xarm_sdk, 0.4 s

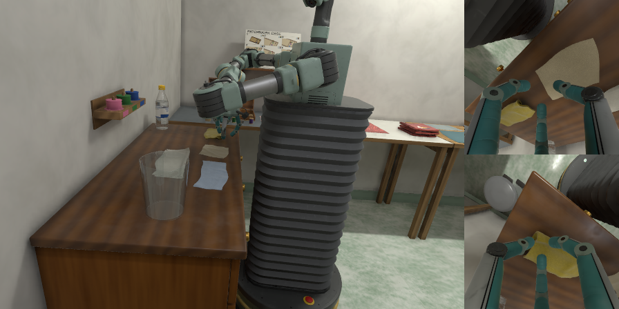R 396 -244 207, 0 0 -100, -15 99 0, 28, tips 0 -22 147, 19 11 146, -19 11 147. L 352 14 222, 8 -14 -99, 12 98 -13, 44, tips 0 30 147, 26 -15 146, -26 -15 146. Base. Camera 254 1181 565, 5 -94 -35, -99 -8 7
right.set_servo_cartesian([396.1, -244.3, 207.2, -179.9, -0.2, -171.1])
right.set_gripper_position(169)
right.move_thumb(0.0, -22.2, 146.6)
right.move_index(19.1, 11.0, 146.3)
right.move_middle(-19.2, 11.2, 146.6)
left.set_servo_cartesian([352.4, 13.7, 221.7, -172.5, 5.6, 173.6])
left.set_gripper_position(265)
left.move_thumb(0.0, 30.2, 146.7)
left.move_index(26.0, -14.8, 146.3)
left.move_middle(-26.4, -15.0, 146.1)
base.move(0.0, 0.0, 0.0)

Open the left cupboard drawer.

right.set_servo_cartesian([396.5, -244.1, 207.1, -179.9, -0.2, -171.1])
right.set_gripper_position(171)
right.move_thumb(0.0, -22.8, 146.4)
right.move_index(19.4, 11.0, 146.7)
right.move_middle(-19.2, 11.4, 146.7)
left.set_servo_cartesian([352.8, 14.0, 221.5, -172.4, 5.6, 173.7])
left.set_gripper_position(268)
left.move_thumb(0.0, 30.2, 145.9)
left.move_index(27.0, -15.3, 146.8)
left.move_middle(-27.4, -15.6, 146.8)
base.move(1.0, 4.1, 6.8)
